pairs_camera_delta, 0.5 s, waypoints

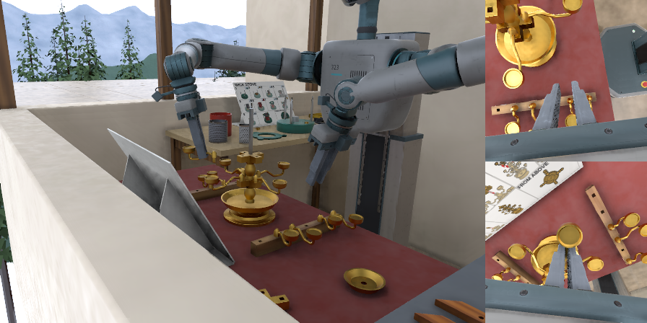R -118 -23 1138, 23 95 22, 13 -26 96, 6. L 196 47 1037, -24 80 54, 81 -14 57, 22. Base. Camera 463, 1 -96 -26

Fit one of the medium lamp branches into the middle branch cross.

R: position x=+46 y=-22 z=-54 rotation rx=+0.1 ry=-22.9 rz=-5.7 grip=-6 | L: position x=+82 y=+64 z=-12 rotation rx=-5.6 ry=+1.1 rz=-4.4
